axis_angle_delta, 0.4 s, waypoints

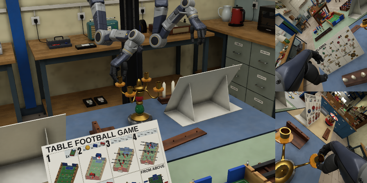R 538 -47 238, -1 -1 -100, 44 -90 0, 19, tips 13 29 124, 24 64 125, 6 62 125, -10 43 56, -22 42 51. L 303 397 368, 0 0 -100, -89 -46 0, 44, tips 15 -17 124, 24 -76 125, 6 -76 125, -10 -40 66, -22 -39 60. Base. Camera 2085 65 811, -92 -1 -39, 0 100 -3

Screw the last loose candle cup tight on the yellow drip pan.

right position: 0.0 0.1 0.0; rotation: -0.01 0.02 -1.00 36.8; gripper: 0.5; thumb: 0.5 1.8 -0.5; index: -0.2 -0.9 -0.2; middle: 0.0 -0.7 -0.3; ring: 0.0 0.0 0.0; little: 0.0 0.0 0.0
left position: 0.0 0.0 0.0; rotation: 0.71 0.13 -0.70 0.2; thumb: 0.1 0.1 0.0; index: 0.0 0.0 0.0; middle: 0.0 0.0 0.0; ring: 0.0 0.0 -0.1; little: 0.0 -0.1 -0.1
base: 0.0 0.0 0.0
